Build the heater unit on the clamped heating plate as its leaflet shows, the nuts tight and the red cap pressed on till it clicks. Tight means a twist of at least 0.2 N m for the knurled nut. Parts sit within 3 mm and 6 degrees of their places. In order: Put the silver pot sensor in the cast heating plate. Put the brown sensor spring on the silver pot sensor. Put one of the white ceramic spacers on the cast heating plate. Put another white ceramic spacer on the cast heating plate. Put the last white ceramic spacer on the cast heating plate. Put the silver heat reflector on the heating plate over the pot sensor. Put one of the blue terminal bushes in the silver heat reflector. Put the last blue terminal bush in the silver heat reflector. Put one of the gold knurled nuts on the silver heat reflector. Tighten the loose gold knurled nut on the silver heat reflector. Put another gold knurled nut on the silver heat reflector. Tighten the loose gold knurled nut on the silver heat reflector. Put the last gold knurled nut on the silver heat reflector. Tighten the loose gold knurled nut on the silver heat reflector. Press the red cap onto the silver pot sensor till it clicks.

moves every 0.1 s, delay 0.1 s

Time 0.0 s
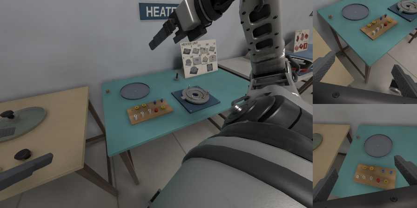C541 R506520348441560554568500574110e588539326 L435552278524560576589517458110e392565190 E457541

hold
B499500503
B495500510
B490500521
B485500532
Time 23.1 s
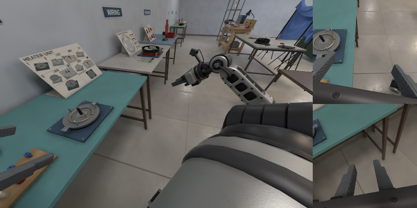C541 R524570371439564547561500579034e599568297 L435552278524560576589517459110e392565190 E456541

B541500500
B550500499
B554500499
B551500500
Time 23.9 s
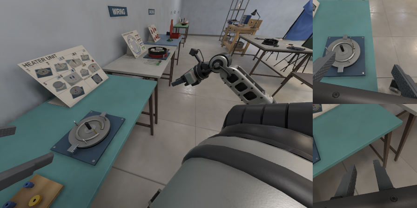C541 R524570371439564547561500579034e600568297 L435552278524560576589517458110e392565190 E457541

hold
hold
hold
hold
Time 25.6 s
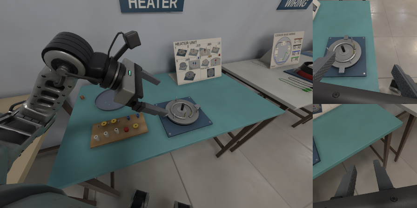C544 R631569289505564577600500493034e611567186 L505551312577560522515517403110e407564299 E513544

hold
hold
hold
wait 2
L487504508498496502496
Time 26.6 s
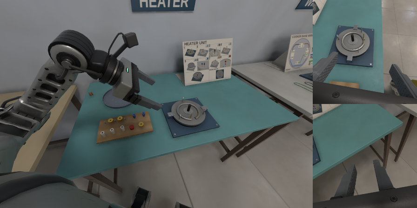C544 R635569281511564576599500486034e608567178 L498555319572566523521511403095e403562299 E517544

L452514530492482505494
L453515529493482504500
L454516529494482504494
L454517529494482504500e480483475
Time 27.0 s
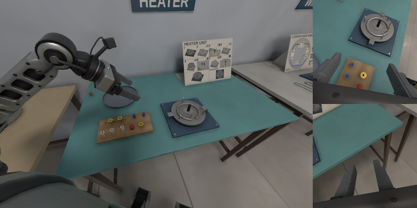C544 R635569281510564576599500486034e608567178 L477561332560573532545502411083e388555286 E517544

L453517529494481504495
L453518529495481503500
L454518529496481503494
L454519528497481503500
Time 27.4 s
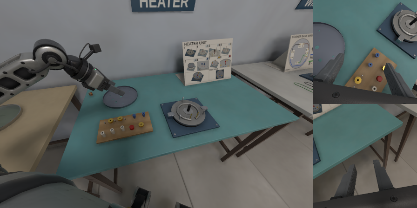C544 R635569281510564576599500486034e608567178 L457569344546579541568498427072e381548276 E517544

L454520528497480503494
L454521528497480502500
L455522528498480502494
L455522528499480502500
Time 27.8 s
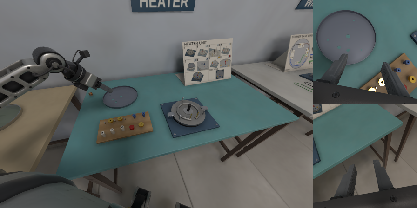C544 R635569281511564576599500486034e608567178 L437577356530582548587497450060e380550273 E517544

L455522527500480502494
L455523527501480501500
L456523527501480501494e505511504
L456524527502480501500
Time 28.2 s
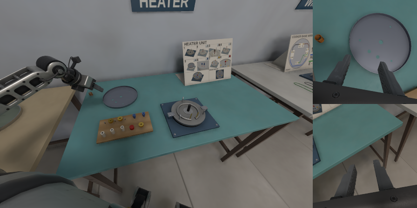C544 R635569281511564576599500486034e608567178 L420586367516583554597499474054e381552272 E517544

L457524527502480500495
L458524526503481500500
L460523525504482500497
L467519521504486500500
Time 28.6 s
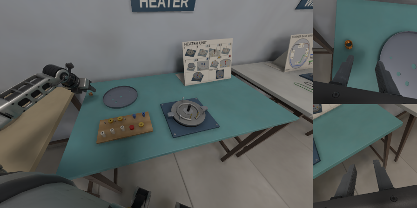C544 R635569281511564576599500486034e608567178 L398598379497581559600499507040e384558276 E517544

L477514515503491501500
L489507508501495501500
L498502503
hold
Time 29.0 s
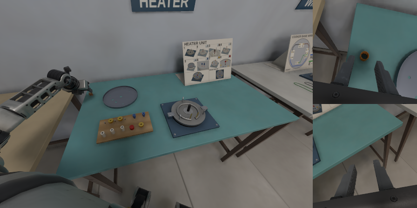C544 R635569281511564576599500486034e608567178 L389603384489579560598499518040e388563280 E517544

hold
hold
L499507506501500501500
L498514512
L498516512
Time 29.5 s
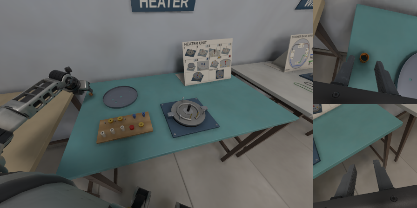C544 R635569281511564576599500486034e608567178 L389605386488579561598500519040e389564281 E517544

L498514509
L499512506
L500510505
L499507503
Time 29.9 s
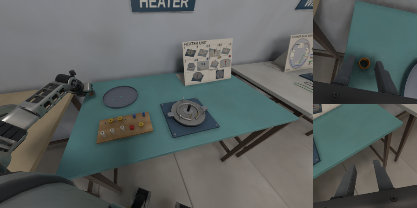C544 R635569281511564576599500486034e608567178 L389611390488579561598500519040e393567284 E517544

L499504502
L500502501
hold
hold
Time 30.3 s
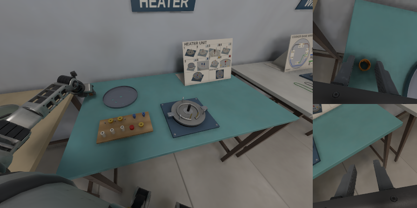C544 R635569281511564576599500486034e608567178 L388612391488579561598500519040e394568285 E517544

L500500500500500500474
hold
hold
hold
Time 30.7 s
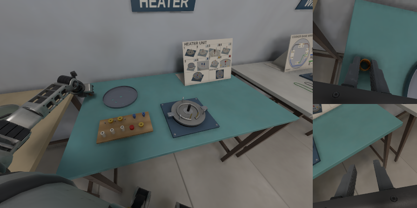C544 R635569281511564576599500486034e608567178 L388612391488579561598500519020e394568285 E517544

hold
L500500500500500500492
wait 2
L500487500
L504474499500501500500
L517472495500505500500
L532479491500509500500
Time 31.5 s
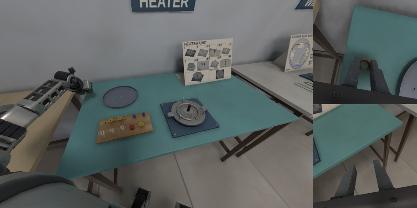C544 R635569281511564576599500486034e608567178 L390605390489578561598500517020e393566285 E517544

L545487488500512500500
L553492486500513500500
L557495485500514500500e501506497
L556495485499515499500e504508500
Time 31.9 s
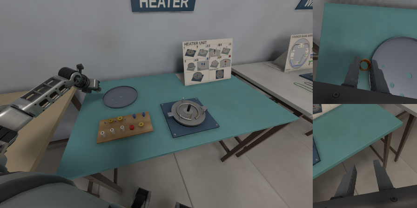C544 R635569281511564576599500486034e608567178 L410600385499578562600501500020e390564282 E517544

L556494485499515499500
L556494485500514500500
L556494485500514500500
L556494485500515500500
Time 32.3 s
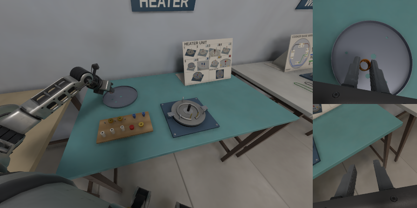C544 R635569281511564576599500486034e608567178 L434597378513579561598501478020e392567283 E517544

L556494485500515500500
L556495484500514499500
L556494484500514499500
L556494484500515500500
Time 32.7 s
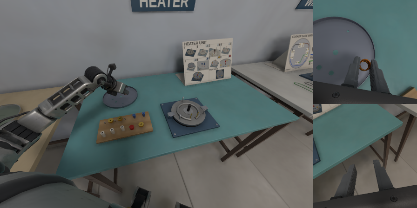C544 R635569281511564576599500486034e608567178 L459595372526578556591501458020e398571287 E517544

L556494484500515500500
L556494484500514500500
L555494484499514500500
L555494484500514500500
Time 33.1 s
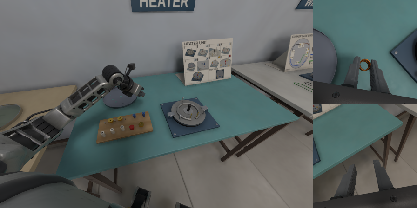C544 R635569281511564576599500486034e608567178 L483592365537579550579501439020e409575295 E517544

L555494483500514500500
L555494483500515500500
L555494483500515499500
L555494483500514499500e539502512
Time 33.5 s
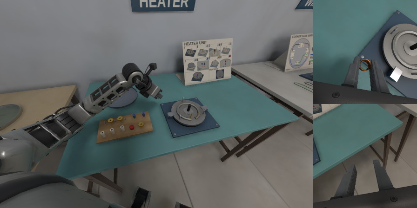C544 R635569281511564576599500486034e608567178 L507589358546579540564501423020e423576302 E517544

L555494483500514500500e541500511
L554494483500514500500e541496511
L553494483500514500500e540494510
L550496484500513500500
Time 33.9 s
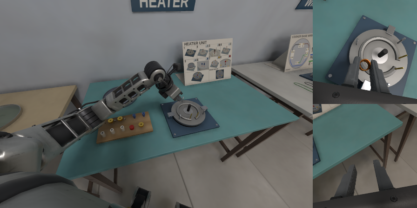C544 R635569281511564576599500486034e608567178 L531587350554579529547501412020e440576308 E517544

L536505489500509500500
L519514494500505499500
L507512498500502499500
hold
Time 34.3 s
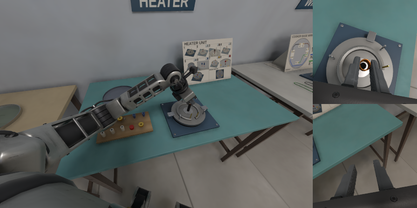C544 R635569281511564576599500486034e608567178 L544590346557579523536501407020e452575309 E517544

hold
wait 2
L499501500
hold
L500504500
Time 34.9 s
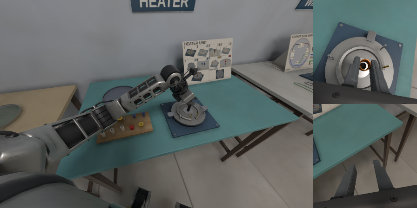C544 R635569281511564576599500486034e608567178 L544590346557579523536501407020e452575309 E517544

L500508500
L500511500
L499513500
L500514500
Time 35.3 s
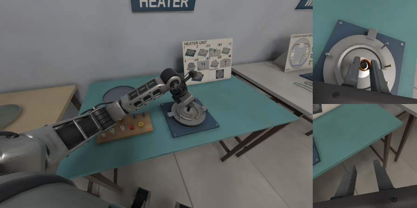C544 R635569281511564576599500486034e608567178 L544594346557579523536501407020e451576308 E517544

L500515500
L500514500
L500513500
L500510500
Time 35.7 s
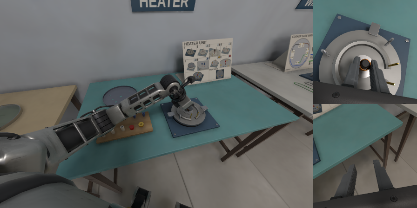C544 R635569281511564576599500486034e608567178 L544600346557579523536501407020e450579306 E517544

L500507500
hold
hold
hold
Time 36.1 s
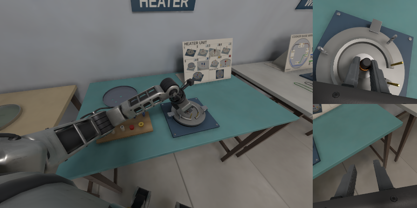C544 R635569281511564576599500486034e608567178 L544603346557579523536501407020e450580305 E517544

L500500500500500500515
L500500500500500500514
hold
hold
L500493500
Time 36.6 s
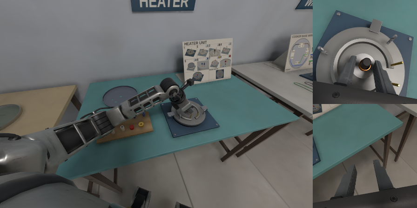C544 R635569281511564576599500486034e608567178 L544603346557579523536501407034e450580305 E517544

L499480500
L490473502500498500500
L475474504499493500500
L462478506499489500500e476499499
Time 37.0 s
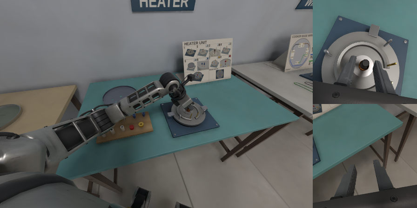C544 R635569281511564576599500486034e608567178 L543596347557579523537501407034e449578307 E517544

L453481506499486501500e470501496
L449484507499485501500
L447484507499484501500
L447485507499485501503
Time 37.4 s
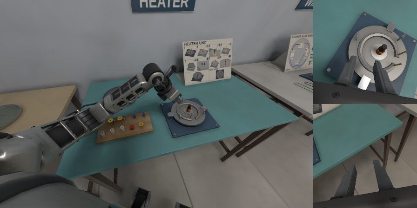C544 R635569281511564576599500486034e608567178 L524587349551579533554500416034e437577306 E517544

L446487507499485500500
L445489508499485500497
L445491507499486501500
L445492507499486501500e467494486
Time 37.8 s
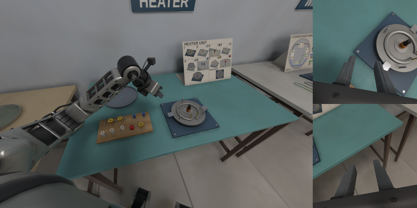C544 R635569281510564576599500486034e608567178 L500581352542580543572499430032e421575303 E517544

L444494507499485501500
L444496507499484501500
L444497507499483501500
L444498506499483501503
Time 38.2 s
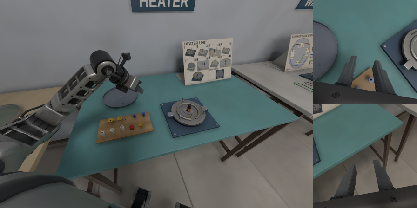C544 R635569281510564576599500486034e608567178 L476578355531581550585499448032e406571296 E517544

L444499506499483501500
L444501506499484501495e473487476
L445502506499485501500
L451502506500486501500
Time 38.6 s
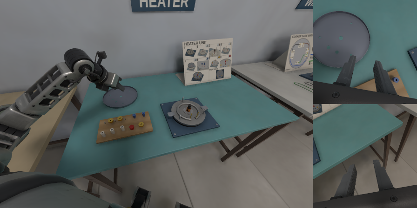C544 R635569281510564576599500486034e608567178 L451577357517582555596500471030e393565286 E517544

L461501505500489501500
L475501502499493500500
L489501501500497500500
hold
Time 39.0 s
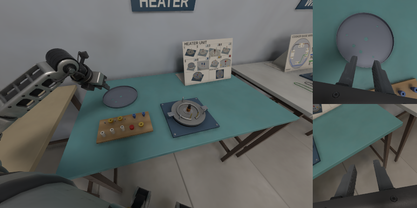C544 R635568281511564576599500486034e608567178 L435578359508582556599500487030e386560278 E517544

hold
hold
B496500500
B487500500
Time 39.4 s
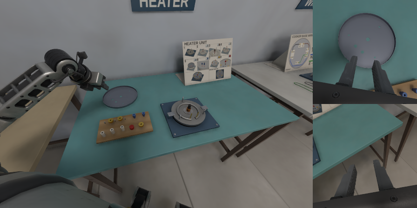C544 R635569280511564576599500486034e608567178 L434578359507582557599500487030e386560278 E517544

B474500500
B461500500
B450500499
B443500499
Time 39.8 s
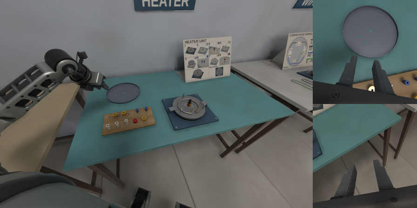C544 R635569280510564576599500486034e608567178 L434578359507582557599500487030e386560277 E517544

L500499499 B439500500
B438500500
B440500499
B445500499
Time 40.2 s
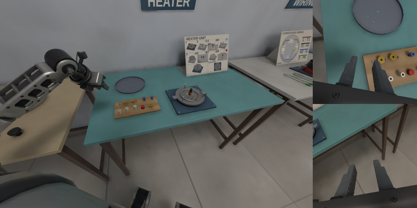C544 R635568281511564576599500486034e609567182 L434578359507582557599500487030e387560281 E517544

B453500500
B464500500
B477500500
hold
